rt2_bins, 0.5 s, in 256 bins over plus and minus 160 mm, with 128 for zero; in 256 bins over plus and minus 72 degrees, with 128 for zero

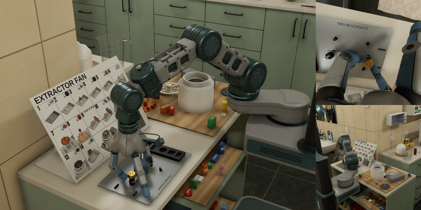R 393 520 49, 0 0 -100, 57 82 0, 24, tips 0 -22 157, 124 0 138, 0 21 158, -124 0 138. Base. Camera -175 1286 797, 46 -75 -47, -86 -51 -1

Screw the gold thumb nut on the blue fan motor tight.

0 128 128 128 128 128 128 249 128 137 123 122 128 133 128 111 120 134 128 133 128 128 128
